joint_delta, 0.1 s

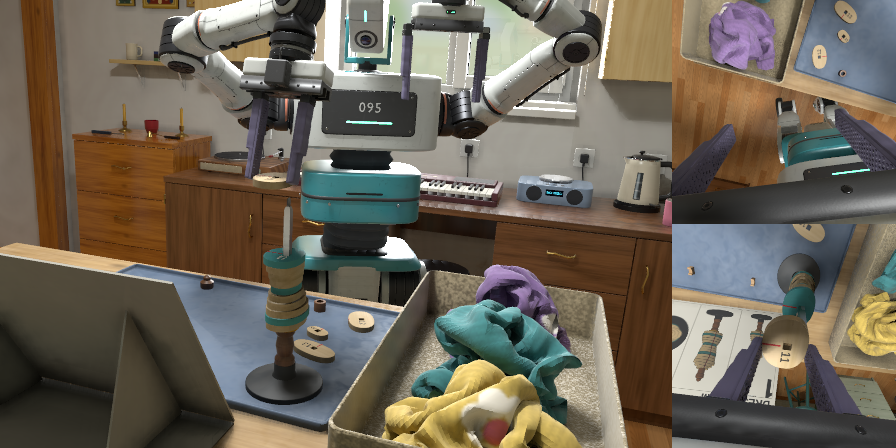R joints 117 27 -97 73 -86 96 69, 591 -197 346, 27 -13 -95, 41 91 -1, 55. L joints 127 31 -70 104 -45 115 -90, 281 120 454, 0 0 -100, 0 -100 0, 128. Torso joints 396. Base. Camera 1514 -179 514, -96 8 -25, 7 100 4

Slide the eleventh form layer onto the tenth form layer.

R490472497482493491525490 B500500500
